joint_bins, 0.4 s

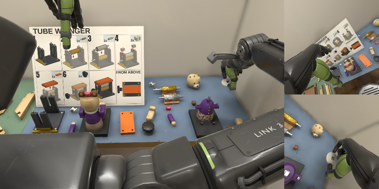R joints -21 111 12 88 96 -44 9, 498 -538 105, 1 -14 -99, 100 -3 1, 24, tips 16 20 107, 17 73 107, 7 44 64, -10 41 58, -22 41 52. L joints 137 7 -78 89 100 -103 85, 356 -63 361, 0 0 -100, -100 0 0, 96, tips 15 12 123, 21 -106 124, 4 -106 125, -13 -107 122, -28 -104 102. Torso joints 284. Camera -109 -205 546, 78 -3 -62, -4 -100 0

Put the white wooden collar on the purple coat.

179 131 92 178 92 111 191 22 129 130 128 128 128 129 128 128 128 128 129 128 128 128 128 128 128 128 127 128 128 128 255 128 128 128 128 128 128 128 128 128 128 128 128 128 128 128 127
